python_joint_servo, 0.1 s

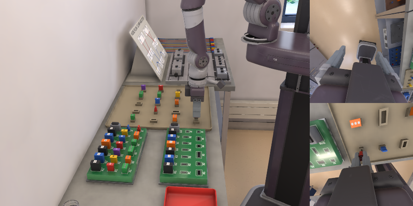R joints 31 42 30 117 1 -9 29, 286 -325 51, 0 0 -100, -87 -49 0, 12. L joints 1 39 19 80 0 43 -1, 523 195 193, 0 0 -100, 0 -100 0, 94. Torso joints 830. Base. Camera 1205 176 644, -70 -54 -46, -59 81 -4
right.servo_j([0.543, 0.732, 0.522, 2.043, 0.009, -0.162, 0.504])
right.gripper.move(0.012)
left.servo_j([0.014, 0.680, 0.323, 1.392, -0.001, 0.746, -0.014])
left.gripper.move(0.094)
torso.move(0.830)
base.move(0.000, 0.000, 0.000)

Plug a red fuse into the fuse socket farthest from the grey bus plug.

right.servo_j([0.487, 0.656, 0.475, 2.070, 0.033, -0.061, 0.535])
right.gripper.move(0.000)
left.servo_j([0.015, 0.681, 0.323, 1.391, -0.001, 0.746, -0.014])
